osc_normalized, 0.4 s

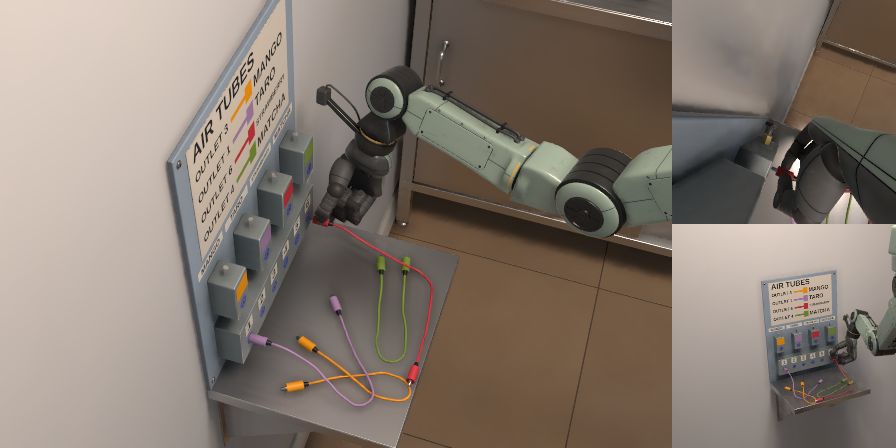R 765 -85 70, 29 78 -55, -2 -57 -82, 0, tips 20 43 129, 24 68 132, 8 54 75, -14 52 67. Camera 420 879 1291, 20 -61 -77, -94 -33 1

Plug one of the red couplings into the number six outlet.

[0.036, -0.001, 0.004, 0.000, 0.000, 0.000, 1.00, 0.004, 0.014, -0.011, 0.005, -0.013, -0.013, 0.000, -0.004, 0.008, 0.000, 0.000, 0.000]
